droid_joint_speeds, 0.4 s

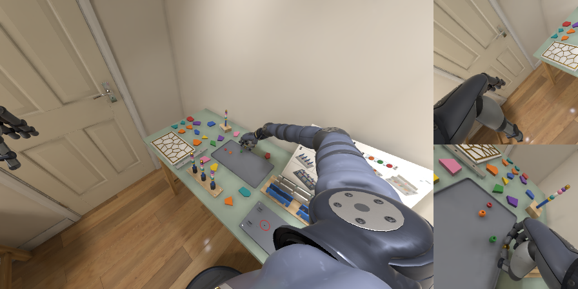R joints 61 62 -91 54 127 -30 -49, 582 -528 22, 0 0 -100, 96 28 0, 3, tips 18 34 106, 19 58 108, 7 44 64, -10 42 57, -22 41 52. L joints 77 37 -35 106 55 -115 42, 549 216 439, 0 0 -100, -100 0 0, 96, tips 15 12 123, 21 -106 124, 4 -106 125, -13 -107 122, -28 -104 102. Torso joints 752. Base. Head -31 44. Camera 122 -43 668, 62 -37 -69, -51 -86 0

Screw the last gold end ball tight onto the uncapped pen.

[0.30, 0.28, -0.08, 0.62, -0.13, -0.31, -0.20, 1.00, 0.000, 0.000, 0.000, 0.000, 0.000, 0.000, 0.000, 0.000, 0.000, 0.000, 0.000, 0.000, 0.000, 0.000, 0.000, -0.01, 0.00, 0.00, 0.00, 0.00, 0.01, 0.00, 0.00, 0.000, 0.000, 0.000, 0.000, 0.000, 0.000, 0.000, 0.000, 0.000, 0.000, 0.000, 0.000, 0.000, 0.000, 0.000, 0.003, 0.000, 0.000, 0.000, 0.00, 0.00]
